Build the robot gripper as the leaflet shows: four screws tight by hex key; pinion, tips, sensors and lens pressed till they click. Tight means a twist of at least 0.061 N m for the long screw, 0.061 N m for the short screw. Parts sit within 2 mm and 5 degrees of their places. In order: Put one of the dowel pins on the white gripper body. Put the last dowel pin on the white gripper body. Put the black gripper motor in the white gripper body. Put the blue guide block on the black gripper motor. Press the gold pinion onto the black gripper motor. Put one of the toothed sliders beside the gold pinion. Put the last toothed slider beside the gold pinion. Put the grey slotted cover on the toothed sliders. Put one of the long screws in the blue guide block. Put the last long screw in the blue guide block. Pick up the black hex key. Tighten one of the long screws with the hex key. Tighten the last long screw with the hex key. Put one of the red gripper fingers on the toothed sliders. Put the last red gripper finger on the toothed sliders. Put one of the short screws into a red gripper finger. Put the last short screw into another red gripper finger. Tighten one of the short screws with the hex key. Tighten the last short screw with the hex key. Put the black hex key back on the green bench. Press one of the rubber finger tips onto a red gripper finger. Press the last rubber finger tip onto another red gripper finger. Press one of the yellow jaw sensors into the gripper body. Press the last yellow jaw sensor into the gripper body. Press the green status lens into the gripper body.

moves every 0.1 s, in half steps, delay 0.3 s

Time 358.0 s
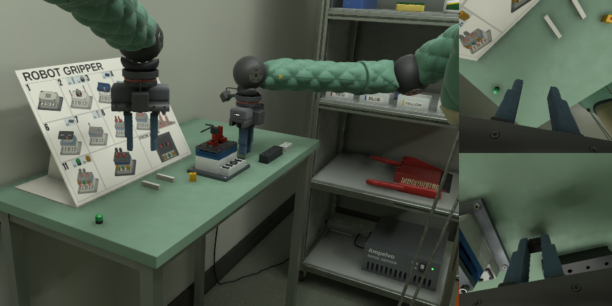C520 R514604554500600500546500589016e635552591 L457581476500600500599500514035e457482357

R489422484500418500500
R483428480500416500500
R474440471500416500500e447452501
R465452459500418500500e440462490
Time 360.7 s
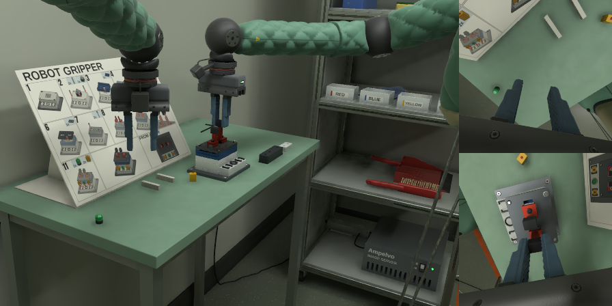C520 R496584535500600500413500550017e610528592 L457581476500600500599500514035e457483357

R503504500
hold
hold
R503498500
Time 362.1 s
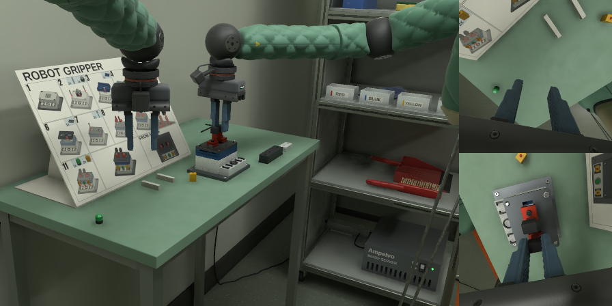C520 R496586535500600500413500550017e610529591 L457581476500600500599500514035e457483358

R503500500
R504496501
hold
hold
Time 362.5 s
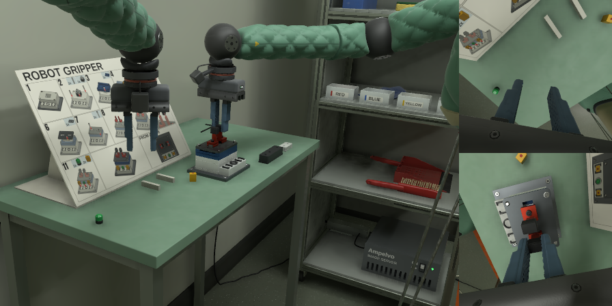C520 R496586535500600499413501550017e610529591 L456582476500600500599500514035e457483358

hold
hold
R503496500500500500519
hold
hold
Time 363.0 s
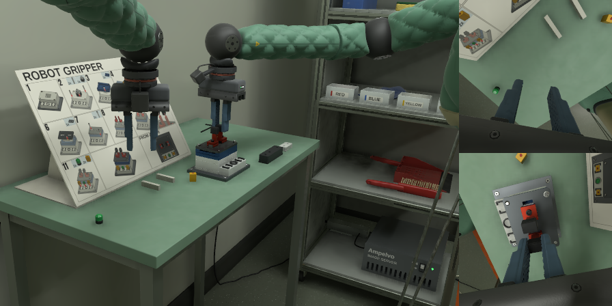C520 R496586535500600500413500550017e610529591 L457581476500600500599500514035e457483357

hold
hold
R504488498
R504478498 L504494501
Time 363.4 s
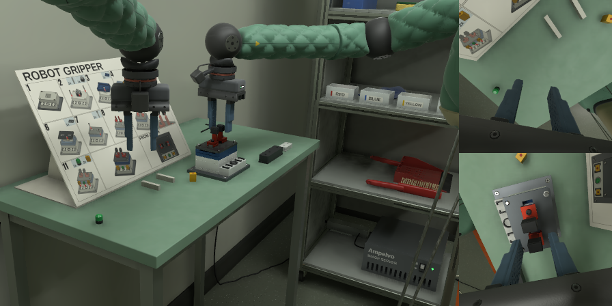C520 R496586536500600500413500550036e610529591 L457581476500600500599500514035e457483357

R503468500 L510486507
R502464504502502501500 L517478520
R502464521502508501500 L532478541
R501468543500514500500e504492505 L547484560
R500478570498524499500e512500507 L559492579
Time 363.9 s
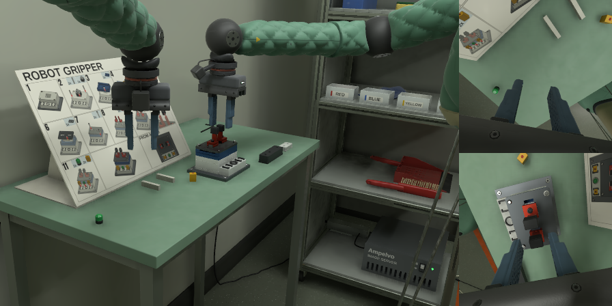C520 R496582535500600500413500550036e610526592 L458580477500600500599500514035e457482359

R500490590500532500500 L564500588
R501496603500542500500 L565516586e471504616
R500496607500548500500 L563532582e476510619
R500500607500552500500 L551554565e484524605
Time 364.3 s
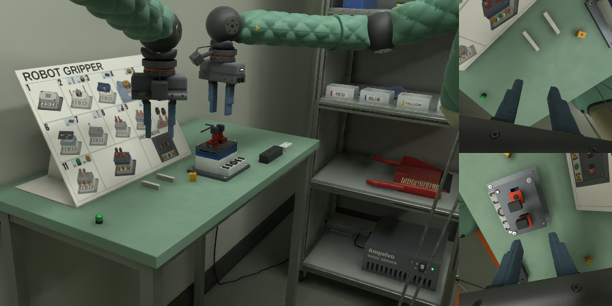C520 R496577547500600500421500561036e614524596 L468578492500600500599500514035e451482376

R501510603502552501500 L536570542e491532583
R500526597502552501500 L520570523
R500544590502550501500 L511560508
R499556572502544501500 L505542504
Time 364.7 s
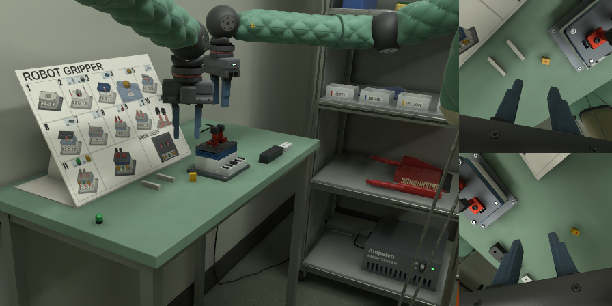C520 R495577570500600499448501586036e619524598 L479587508500600499599500514035e447485397

R501568548502534501500 L504530501
R504568528502526501500 L503514500
R502554514502518501500
R502540504500510500500
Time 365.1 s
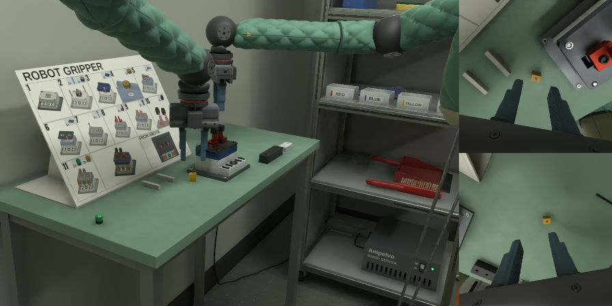C520 R494591589500600500484500599036e621530597 L481601511500600500599500514035e447490402

R502528501500506500500
R503514500
hold
hold
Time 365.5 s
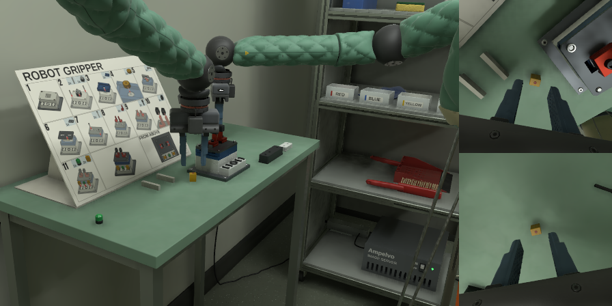C520 R494600591500600500493500600036e621534595 L481601511500600500599500514035e447490402

L503506500500498500500
L503516500500496500500
L503524500500496500500
L503526500e501514526
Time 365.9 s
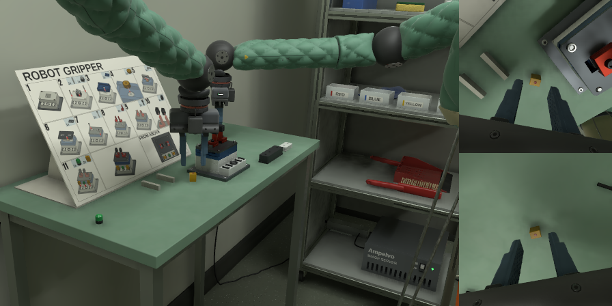C520 R494601591500600500494500600036e621534595 L481601511500600500599500514035e447491402

L503522500
L503514500
L504506498
L501500498
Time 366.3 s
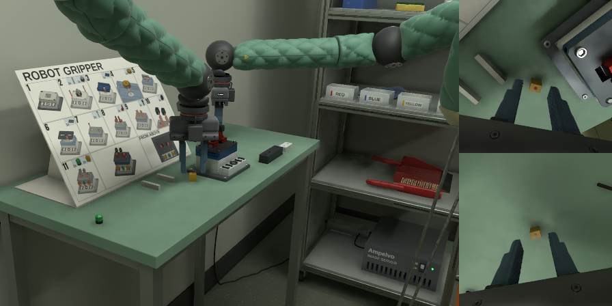C520 R494601591500600500494500600036e621534595 L481608511500600500599500516035e447493404

L501498498
hold
L503496500500500500465
hold
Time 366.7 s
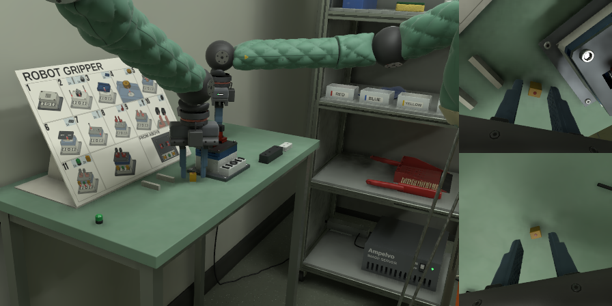C520 R494601591500600500494500600036e621534595 L481609511500600500599500516035e447494404

hold
hold
hold
hold
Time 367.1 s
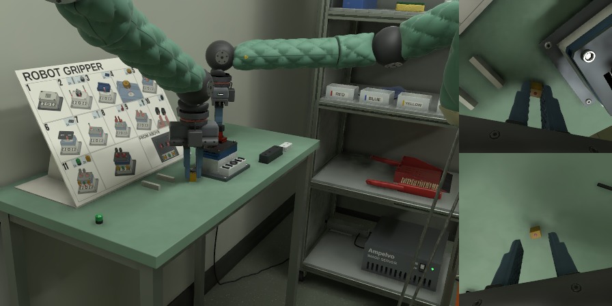C520 R494601591500600500494500600036e621534595 L481609511500600500599500516015e447494404

L503482500500496500500
L504462501500488500500
L509436502499474502500
L519420504499460502500e497476500
L541418515500442500500e496476515
L564428525500428500500
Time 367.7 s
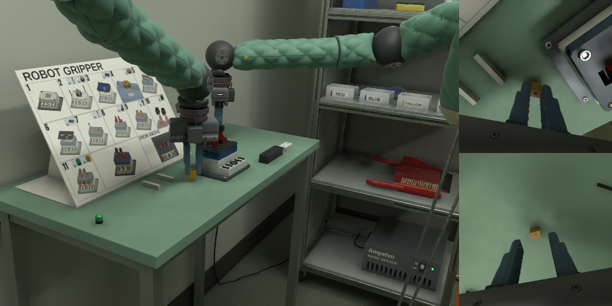C520 R494601591500600500494500600036e621534595 L481602511500600500596500526015e447491402

L578466533500428500500
L582508534500434500500
L558538523500450500500e503536560
L533550512500464500500e504532545
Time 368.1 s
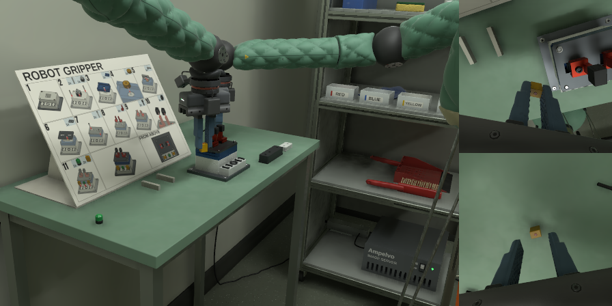C520 R494601591500600500494500600036e621534595 L493588516499600500572500569015e446489407

L513542502501480498500
L508528499
L504512498502498501500
L503502500
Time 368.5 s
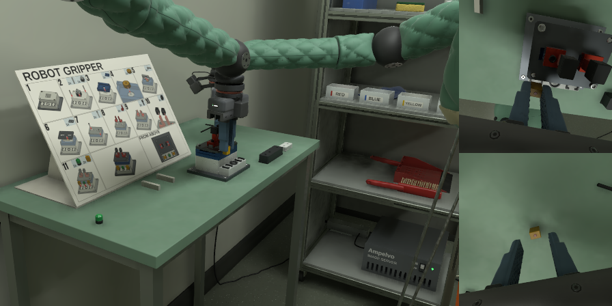C520 R494602591500600500494500600036e621535595 L501597519500600499551501586015e447495416

hold
hold
hold
hold
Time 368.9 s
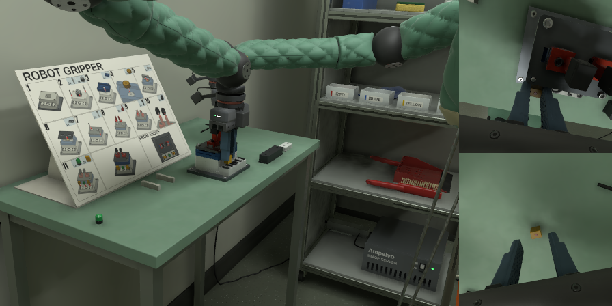C520 R494601591500600500494500600036e621534595 L501600519500600500550500587015e447496416

hold
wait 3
L503500500
L503504500
L503506500500498500500
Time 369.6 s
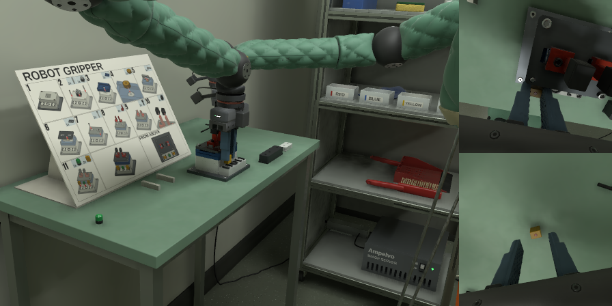C520 R494601591500600500494500600036e621534595 L501600519500600500550500587015e447496416

L503506500
L503508500500500500500
L501506498
hold
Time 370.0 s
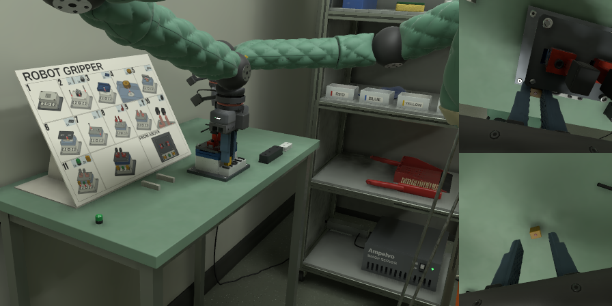C520 R494601591500600500494500600036e621534595 L501602519500600500549500587015e447497416

L503498500
hold
hold
hold
hold
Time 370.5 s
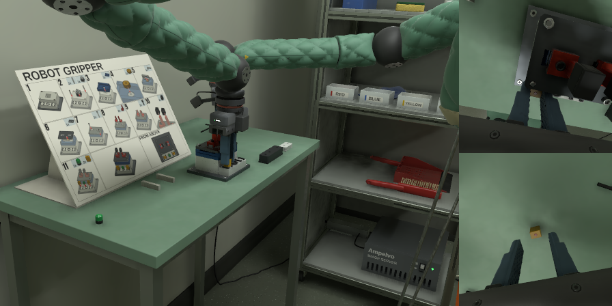C520 R494601591500600500494500600036e621534595 L501602519500600500549500587015e447498416

hold
L503504500
L503510500
L503514500
L503518500
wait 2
L503510500
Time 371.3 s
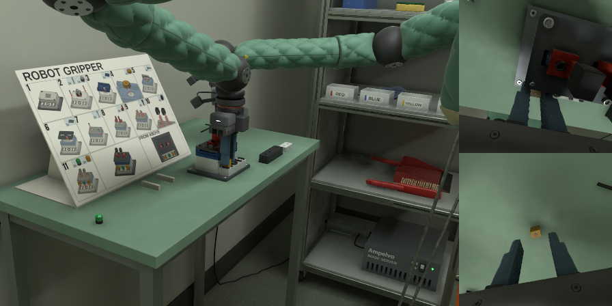C520 R494601591500600500494500600036e621534595 L501602519500600500549500587015e447498417

L503502500
L503500500
L503498500
hold
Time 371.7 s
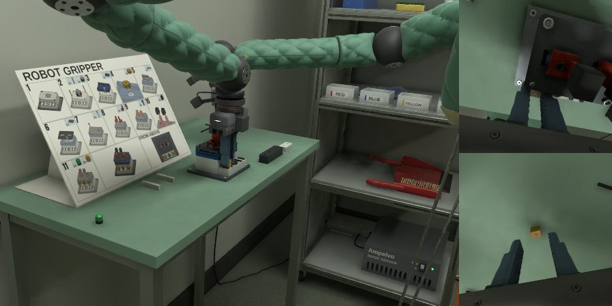C520 R494601591500600500494500600036e621535595 L501602519500600500549500587015e447498417

hold
hold
hold
R503506500
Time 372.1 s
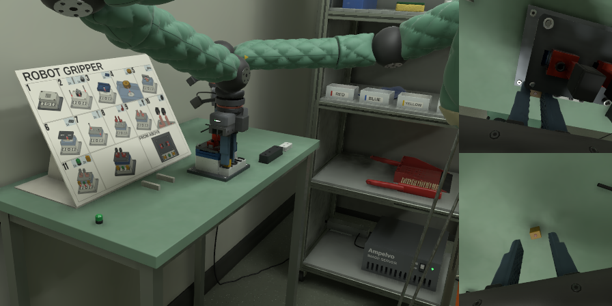C520 R494601591500600500494500600036e621534595 L501602519500600500549500587015e447498416

R503516500500498500500
R503526500
R503528500
R502522497
R502514497
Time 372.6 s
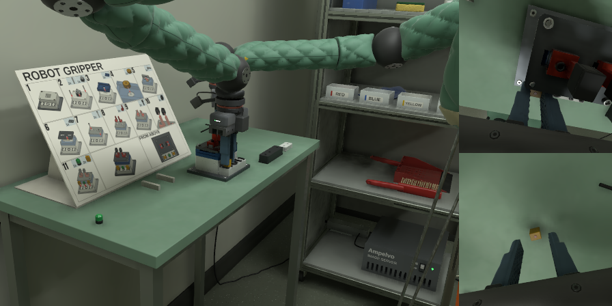C520 R494604591500600500493500600036e621536594 L501602519500600500549500587015e447498416

R503504500
hold
hold
hold
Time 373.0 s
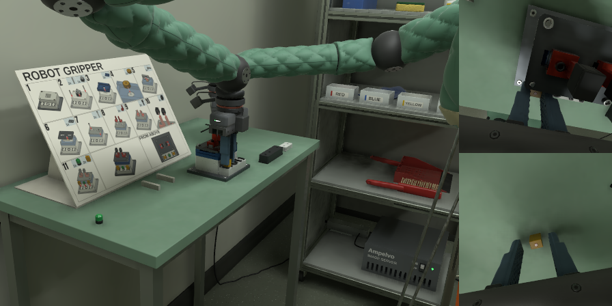C520 R494609591500600500493500600036e621537593 L501602519500600500549500587015e447498416

R501498498500500500464
hold
hold
hold
hold
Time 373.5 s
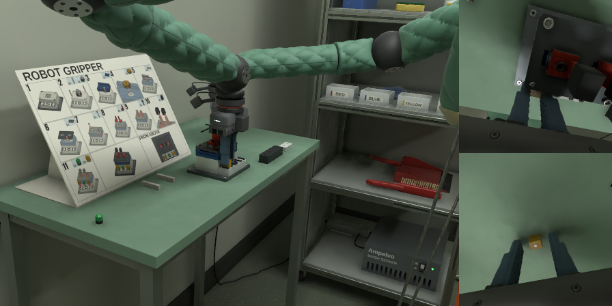C520 R494609591500600500493500600015e620537593 L501602519500600500549500587015e447498416

hold
R503496500 L503498500500500500519
hold
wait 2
R504486498 L503492500
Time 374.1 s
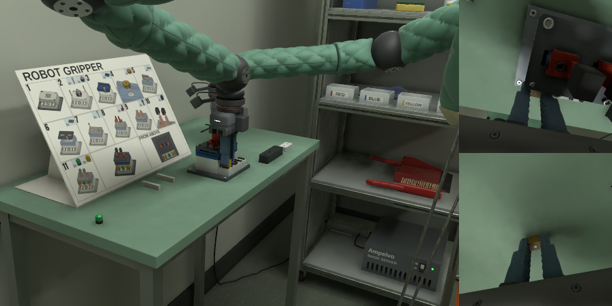C520 R494609591500600500493500600015e621537593 L501602519500600500549500587025e447498416

R505470496500502500500 L503484500
R510450483500506500500 L503476500
R519434464500512500500 L501470498
R530428440500516500500 L496462492
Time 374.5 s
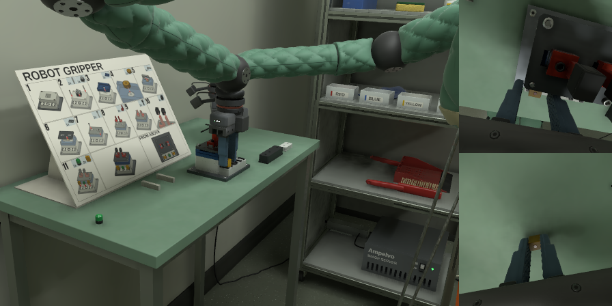C520 R494608591500600500493500600015e621536594 L501602519500600500549500587034e447498416

R538434416500518500500 L487456480
R541448398500522500500 L469460462e497476453
R540464390498524499500 L447470441e499474427
R538480386498528499500 L433482425e505486409
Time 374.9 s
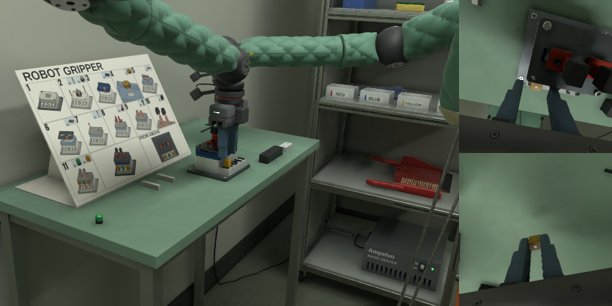C520 R500593579499600501505499600015e626534597 L500594517500600500549500587034e447494411

R534490378498534499500 L427492418e510490400
R523502385498534499500e482548464 L428498419e514490408
R515516389498536499500 L425498419e517488408
R509530412500530500500 L428496419e521494411
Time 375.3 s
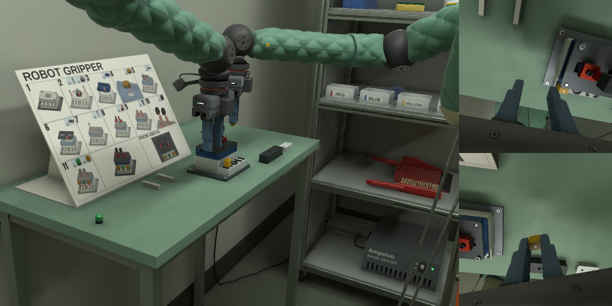C520 R507587554499600500526500597015e627539595 L486590503500600500549500587034e448490391

R505544439500522500500 L428496419e523492415
R503546465500514500500 L427496418
R504536485 L428498419
R502522497 L427500418
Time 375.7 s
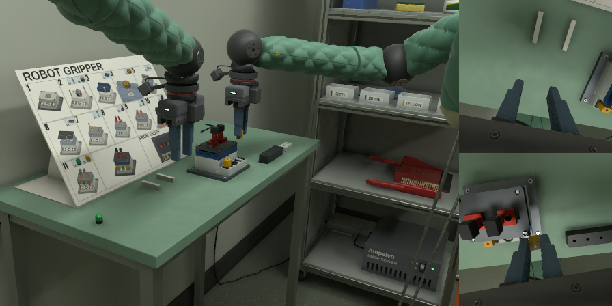C520 R509592536500600500545500589015e624550587 L471590487500600500549500587034e453487368

R502508501 L428502419
L430510420
L438518429
L447528443
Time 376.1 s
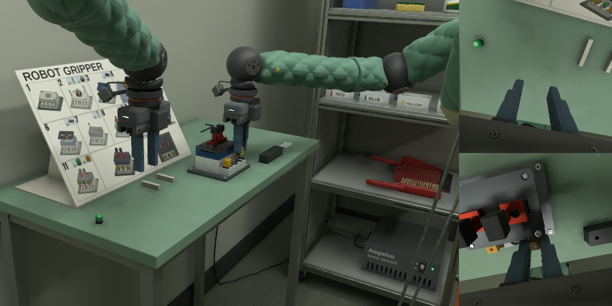C520 R509600533500600500549500587015e624553585 L455590469500600500549500587034e461486350

L464534461
L479536474
L493528490
L501516498
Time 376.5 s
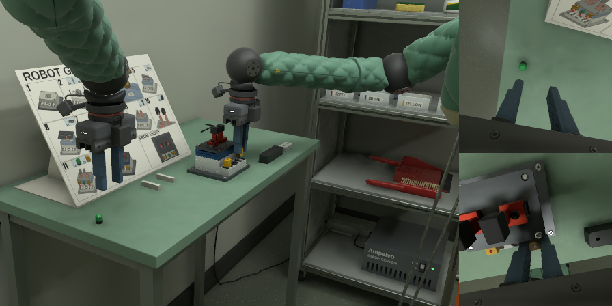C520 R509600533500600500549500587015e624553586 L442596455500600500549500587034e465486343

L503506500
hold
hold
hold
